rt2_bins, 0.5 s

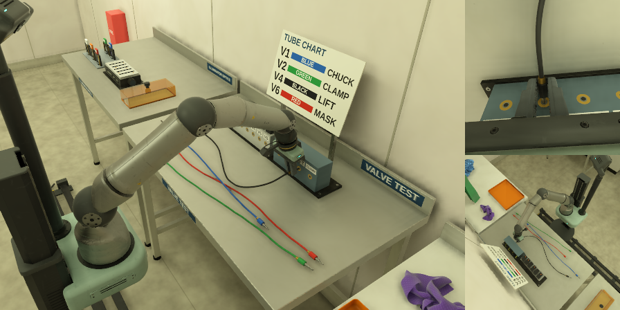R 695 -67 67, 25 0 -97, 1 100 1, 13. Base. Camera -93 -887 907, 45 69 -57, 83 -55 0

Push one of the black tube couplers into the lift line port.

0 138 128 129 128 128 128 255 128 128 128
